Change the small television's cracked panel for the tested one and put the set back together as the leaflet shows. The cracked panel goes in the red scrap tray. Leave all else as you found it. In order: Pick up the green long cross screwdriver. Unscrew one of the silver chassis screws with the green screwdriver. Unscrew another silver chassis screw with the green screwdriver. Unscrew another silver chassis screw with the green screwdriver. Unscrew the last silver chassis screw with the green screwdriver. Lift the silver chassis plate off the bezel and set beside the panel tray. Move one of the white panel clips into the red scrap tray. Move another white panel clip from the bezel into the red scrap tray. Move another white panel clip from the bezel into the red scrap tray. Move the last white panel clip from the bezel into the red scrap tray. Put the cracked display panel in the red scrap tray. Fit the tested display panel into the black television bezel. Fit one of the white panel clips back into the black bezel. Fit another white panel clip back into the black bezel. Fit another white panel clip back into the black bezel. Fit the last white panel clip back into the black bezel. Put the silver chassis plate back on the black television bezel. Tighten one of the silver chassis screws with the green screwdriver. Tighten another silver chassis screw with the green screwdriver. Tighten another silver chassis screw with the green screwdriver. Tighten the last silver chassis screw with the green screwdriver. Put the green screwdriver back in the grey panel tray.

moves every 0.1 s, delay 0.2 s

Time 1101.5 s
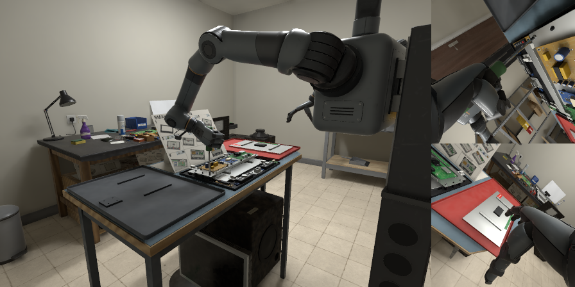C512 R624543594499600500417499556096t517474616i531621614m506622615r480622611e692458516 L506547489583526549462462585000t523465594i525456567m506460566r487463559e500462439

L499494500501497500500
L498495503500491500500
L497497506500484500500
L495498507500482500500
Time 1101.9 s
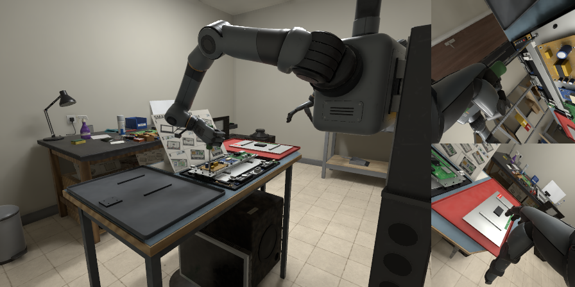C512 R624543594499600500417499556096t517474616i531621614m506622615r480622611e692458516 L506545489580526553459460582000t523465594i525456567m506460566r487463559e499459437

L494499506500481500500
L494499506500481501500
L493500505500481501500
L493500505500481500500
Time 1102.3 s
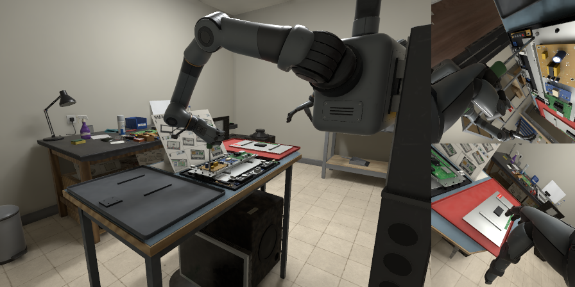C512 R624543594499600500417499556096t517474616i531621614m506622615r480622611e692458516 L503544493563526574437460567000t523465594i525456567m506460566r487463559e498455431

L493499505500481500500
L493499505500481500500e496493481
L492500504499482500500e495495480
L492500503500482500500e496495481
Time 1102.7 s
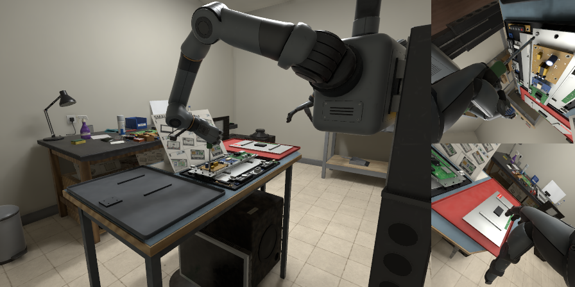C512 R624543594499600500417499556096t517474616i531621614m506622615r480622611e692458516 L499544496539526588421460547000t523465594i525456567m506460566r487463559e496451424

L492500502500481500500e497495480
L492501501499481500500e495498475
L492500500500481500500m500499499r500499500e493501470
L491501499500481500500m500498498e494503470
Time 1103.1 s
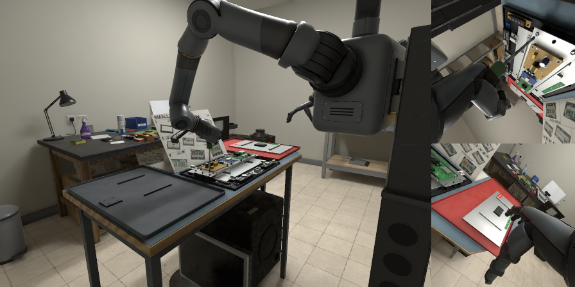C512 R624543594499600500417499556096t517474616i531621614m506622615r480622611e692459516 L494545498512526596411461522000t523465594i525456567m506461566r487463559e494449415

L491501498500481500500m500497498e497503475
L492500499500482500500m500497497e498503477
L492499500499482500500m500497496e497506474
L491499498499481500500m500498495r500500499
